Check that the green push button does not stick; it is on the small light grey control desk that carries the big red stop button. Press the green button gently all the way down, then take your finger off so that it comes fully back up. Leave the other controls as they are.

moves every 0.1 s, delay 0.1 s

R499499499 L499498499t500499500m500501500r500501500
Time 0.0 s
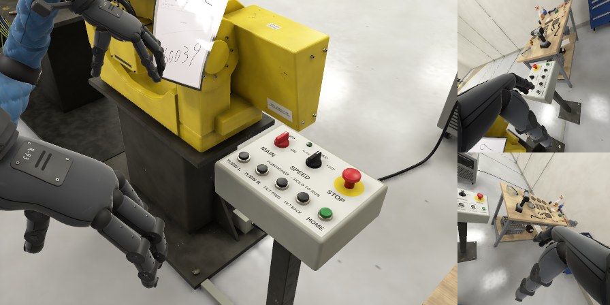C540 R469587319500600500600500496096t517487622i529606624m506607625r482607621e436581253 L453609439500600500400500504096t517513622i529394623m506393625r482393621e388622462

Lt502486502m500515501r501510501
Lt503477503m500518501r502518503
Lt505460502m500515502r502518502
Lt505461498m500518499r502518501
Lt506459490m500517498r502518499
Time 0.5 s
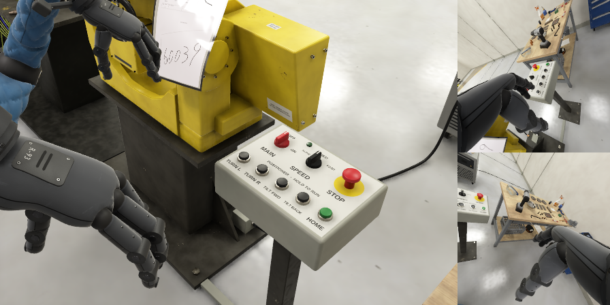C540 R469588319500600500600500496096t517487622i529606624m506607625r482607621e436581254 L453609439500600500400500504063t521482626i529394623m506411626r484411623e388622462

R498499498 Lt506461483m500517497r502517498
Lt506464477m500516495r501517497
Lt505470474m500516494r501516495
Lt504478478m500515493r501516494
Lt502488486m500514492r501515493
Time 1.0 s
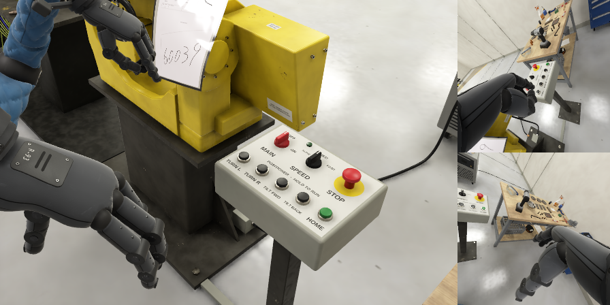C540 R468588318500600500600500496096t517487622i529606624m506607625r482607621e436581253 L453609439500600500400500504000t529426598i529394623m506439619r486439619e388622462

Lm500514491r501514492
Lm500513490r501514491
Lm500512490r501513490
Lt500498498m500511489r501512490
L498499498m500510488r501511489
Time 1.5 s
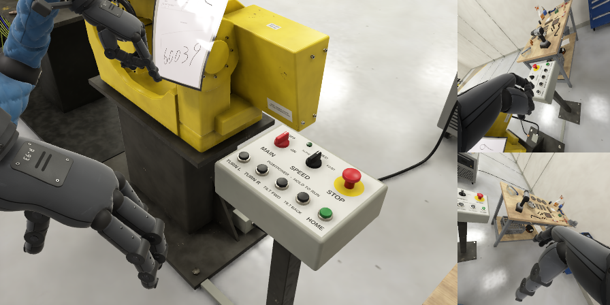C540 R469588318500600500600500496096t517487622i529606624m506607625r482607621e436581253 L453609439500600500400500504000t530420591i529392623m506459605r488461605e388622462

L497498497t500498497m500509488r501510488
Lt500498496m500507488r501509488
Lm500505489r500507488
L499498499t501497496m500502491r500504490
Lm500500493r500502492
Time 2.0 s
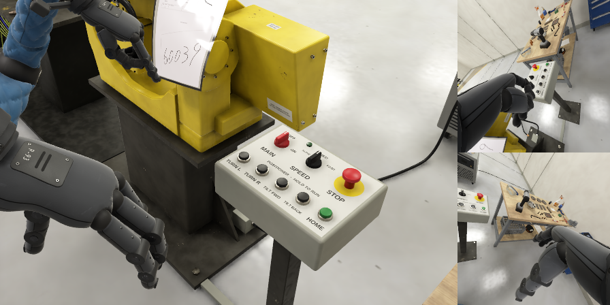C540 R469588318500600500600500496096t517487622i529606624m506607625r482607621e436581253 L452609439500600500400500504000t530421592i529393623m506471586r489475587e388622462

L500499499m500499494r500500494
L508501495m500498495r500499495
L519505491m500498495r500499495
L532509487m500498495r500498495
L540512484m500498495r500498495
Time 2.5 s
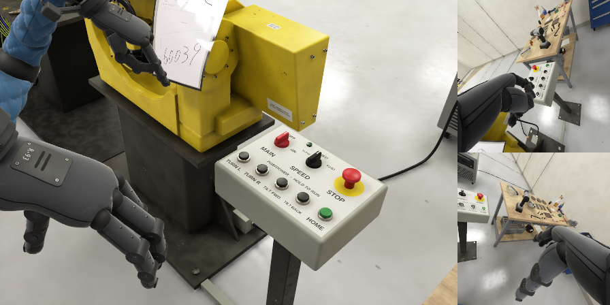C540 R468588318500600500600500496096t517487622i529606624m506607625r482607621e436581253 L459611436500600500400500504000t531420592i529393623m506469577r489475577e388620462

L543513483m500497496r500498496
L544514483m500497496r500498496
L544514483m500497496r500498496
L543515483m500497496r500498496
L543515483m500497496r500497496
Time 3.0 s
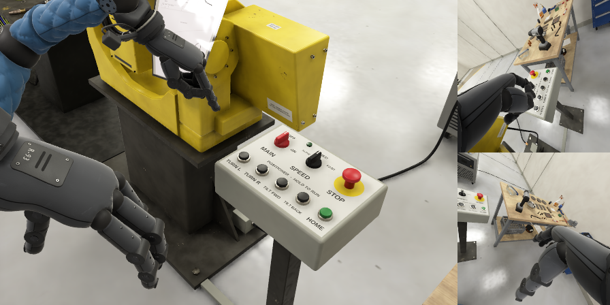C540 R469588318500600500600500496096t517487622i529606624m506607625r482607621e436581253 L483619428499600500400499504000t531420592i529393623m506465570r488472570e394606456

L543515483m500497497r500497496
L543516483m500496497r500497496
L543517483r500497496
L542518483r500497497
L541520483r500497497
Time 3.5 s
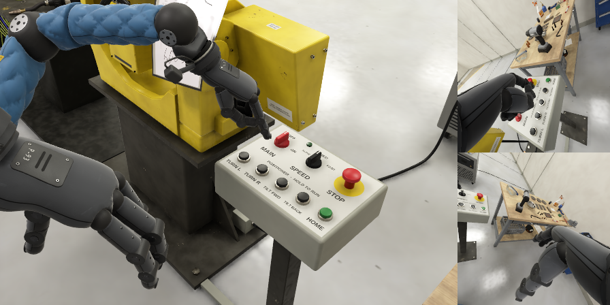C540 R469588318500600500600500496096t517487622i529606624m506607625r482607621e436581253 L507629419499600500400499504000t531420592i529393623m506460565r487467563e409595447

L540522484r500496497
L540523484
L537526486
L534530486
L526530489
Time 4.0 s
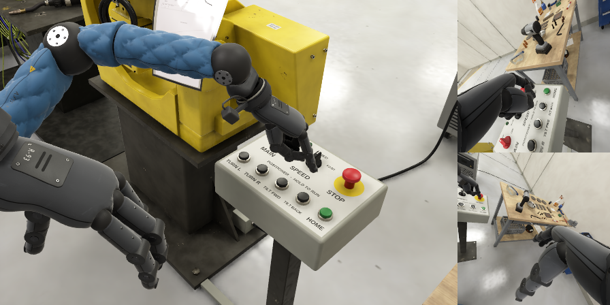C540 R469588318500600500600500496096t517487622i529606624m506607625r482607621e436581254 L529643411499600500400499504000t531420592i529393623m506459565r487463560e428595435

L518527492
L510521496
R498498499 L504516497
L500511498
L499506499
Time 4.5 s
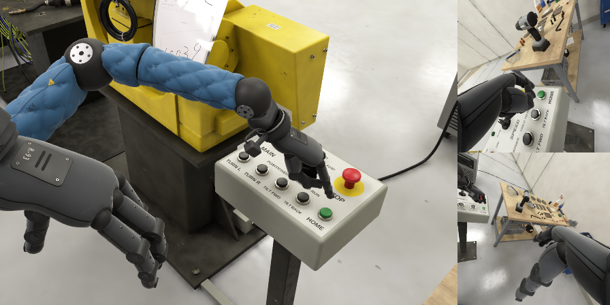C540 R469587319500600500600500496096t517487622i529606624m506607625r482607621e435581254 L537656409500600500400500504000t531420592i529393623m506459565r487463560e437601431

hold
L499499499
hold
hold
L497505499
L497513500
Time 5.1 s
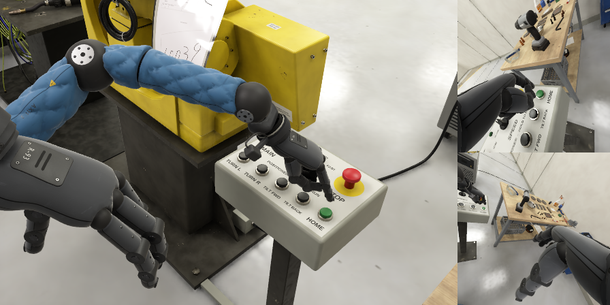C540 R469587318500600500600500496096t517487622i529606624m506607625r482607621e435581254 L537658408500600500400500504000t531420592i529393623m506459565r487463560e438601431

L497516500
L498514500
L498510499
L498507499
L499504499
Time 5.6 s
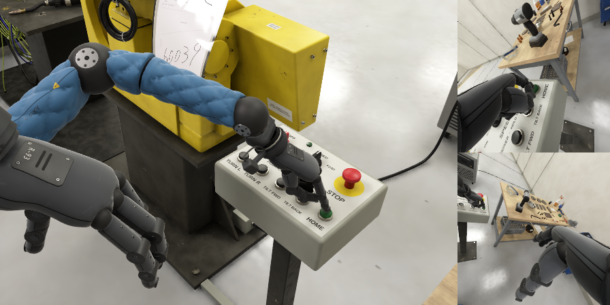C540 R469587319500600500600500496096t517487622i529606624m506607625r482607621e436581254 L537666409500600500400500504000t531420592i529393623m506459565r487463560e438603432

L499504499
L498505499
L498505500
L499504500
L499504499
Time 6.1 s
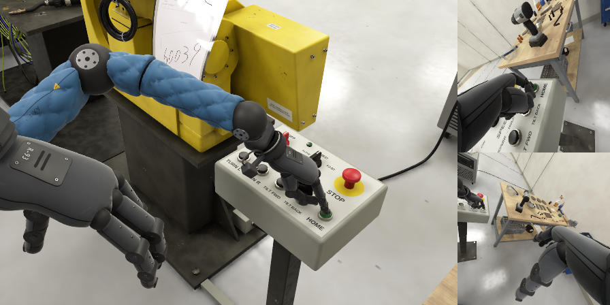C540 R468587318500600500600500496096t517487622i529606624m506607625r482607621e436581254 L537668409501600499400501504000t531420592i529392623m506459565r487463560e438604432

L498504499
hold
hold
L498496500
L498487500
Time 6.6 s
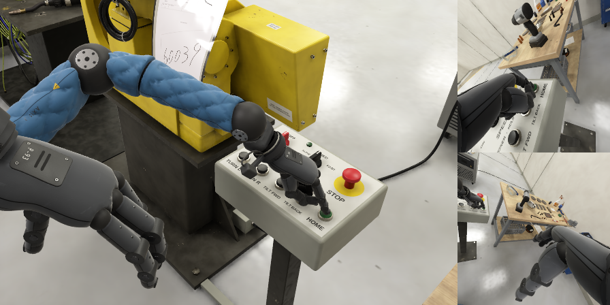C540 R468587318500600500600500496096t517487622i529606624m506607625r482607621e436581254 L537668409502600499400502504000t531420592i529392623m506459565r487463560e438604432

L499476499
L498469498
L497477498
L498491499
hold
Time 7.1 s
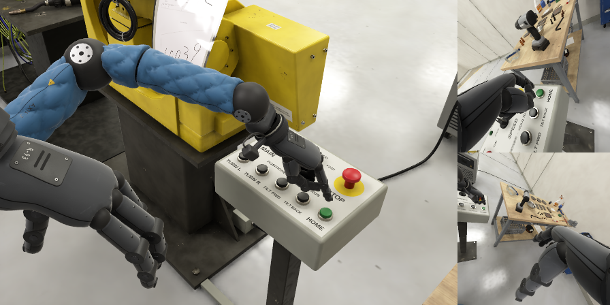C540 R468587318500600500600500496096t517487622i529606624m506607625r482607621e435581254 L536658409500600500400500504000t531420592i529392623m506459565r487463560e437601432

hold
L495484500t497513513i498516504m500502517r501502515
L489468502t489557532i498523502m500476553r499481551
L481458504t487571530i499514501m500451556r497448558
R498499499 L474456507t490564517i500498498m500446538r496441542
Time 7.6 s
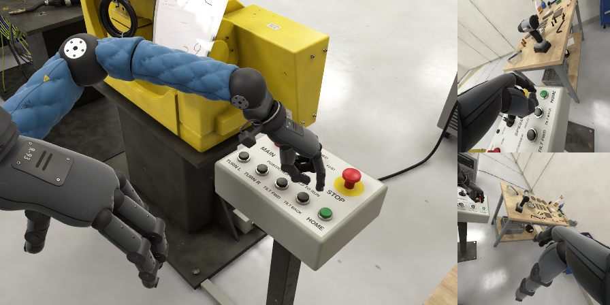C540 R469587318500600500600500496096t517487622i529606624m506607625r482607621e435581254 L534649410500600500400500504000t525449615i527411626m506454602r488460595e435599432

L468458510t495544503i501486499m500465511r496452513
L465463511t498527498i501487499m500476500r498475501
L468471510m500483500r499487500
L474479508t500509498i501495499m500487500r499492500
L485489504r500495500
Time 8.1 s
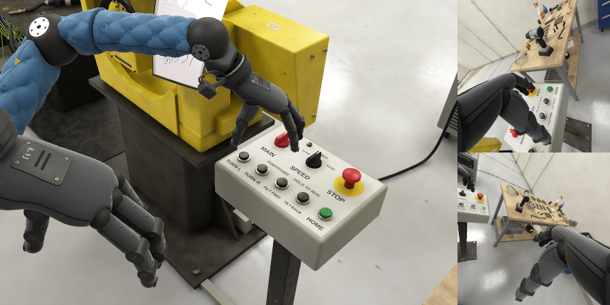C540 R468587319500600500600500496096t517487622i529606624m506607625r482607621e436581254 L518630416501600500400501504096t517510623i529397624m506396624r482397622e420593440

hold
hold
hold
hold
hold
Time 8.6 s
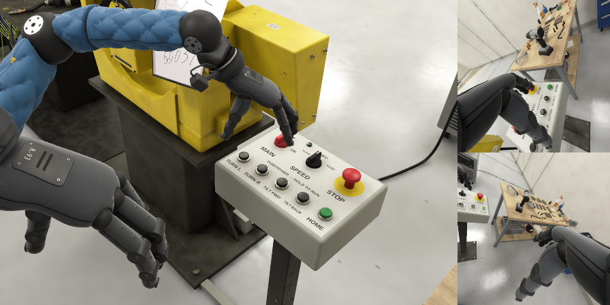C540 R469588319500600500600500496096t517487622i529606624m506607625r482607621e436581254 L515629416500600500400500504096t517513622i529394623m506393625r482393621e417593441

hold
hold
hold
hold
hold
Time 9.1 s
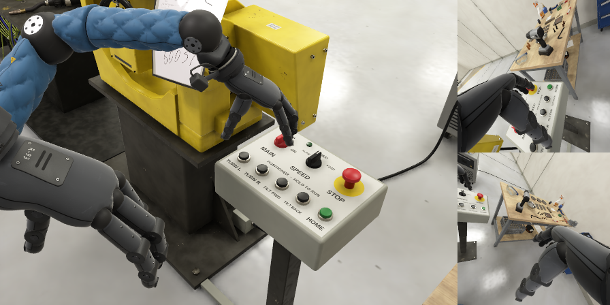C540 R469587319500600500600500496096t517487622i529606624m506607625r482607621e436581254 L515629416500600500400500504096t517513622i529394623m506393625r482393621e418593441

done
